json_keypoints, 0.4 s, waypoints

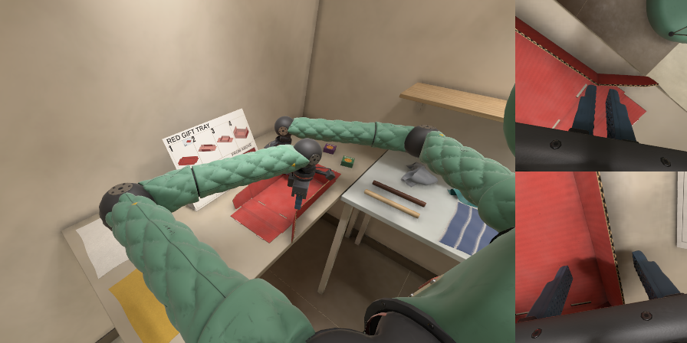R 887 -164 50, 0 0 -100, 91 42 0, 74. L 600 -70 107, 0 0 -100, -74 67 -1, 14. Base. Camera 79 349 701, 73 -36 -58, -42 -91 3
{"right": {"points": [887.0, -164.4, 169.8, 843.9, -184.0, 49.9, 929.3, -144.6, 49.7]}, "left": {"points": [599.8, -69.6, 227.1, 587.7, -58.8, 107.0, 612.7, -81.5, 107.2]}, "base": [0.0, 0.0, 0.000]}

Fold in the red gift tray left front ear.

{"right": {"points": [887.7, -163.6, 169.7, 843.9, -183.5, 50.1, 929.3, -144.2, 49.2]}, "left": {"points": [560.5, -72.5, 222.7, 555.0, -64.0, 102.7, 565.8, -81.4, 102.7]}, "base": [0.3, -0.1, 0.000]}
